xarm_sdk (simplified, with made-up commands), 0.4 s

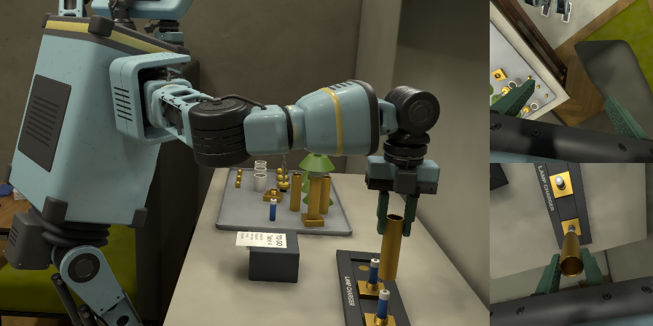R 200 -753 1044, 0 1 -100, 70 -72 -1, 32. L 353 249 1213, 0 0 -100, 0 100 0, 110. Base. Camera -516 -1195 1382, 62 73 -28, 77 -64 4
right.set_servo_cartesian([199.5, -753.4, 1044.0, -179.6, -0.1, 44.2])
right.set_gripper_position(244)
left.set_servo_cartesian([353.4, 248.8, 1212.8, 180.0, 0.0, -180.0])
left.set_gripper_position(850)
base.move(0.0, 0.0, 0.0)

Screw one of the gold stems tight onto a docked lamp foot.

right.set_servo_cartesian([200.0, -751.5, 1034.3, -180.3, 0.0, 44.2])
right.set_gripper_position(184)
left.set_servo_cartesian([353.5, 249.0, 1212.5, 180.0, 0.0, -180.0])
base.move(0.0, 0.2, 0.0)
